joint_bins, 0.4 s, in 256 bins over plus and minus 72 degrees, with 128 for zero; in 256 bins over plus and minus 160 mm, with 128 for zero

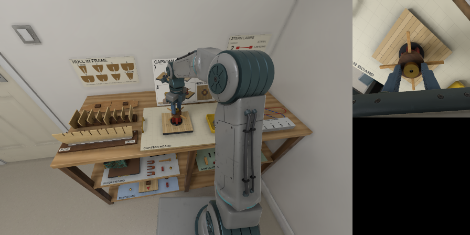R joints -5 25 16 94 -7 63 151, 554 144 126, -1 0 -100, 78 -62 -1, 38. Torso joints 379. Camera 5 150 613, 71 -1 -71, -1 -100 0

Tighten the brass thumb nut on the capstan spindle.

136 129 139 128 122 129 78 87 128
